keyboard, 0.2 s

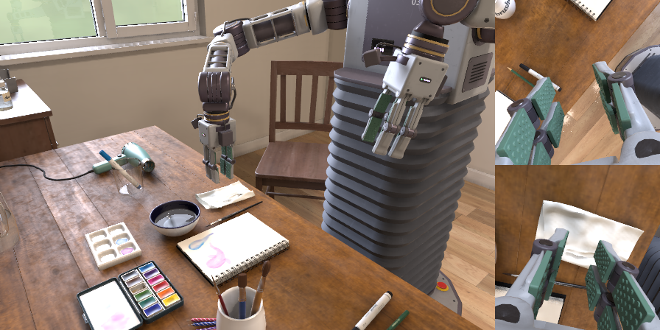R -82 450 875, 0 100 0, 82 0 58, 32. L 236 246 594, -26 97 -1, -4 0 100, 45. Camera 535, -1 44 90, 100 2 0

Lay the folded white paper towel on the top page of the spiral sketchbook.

R> d5 f2 w3 x2
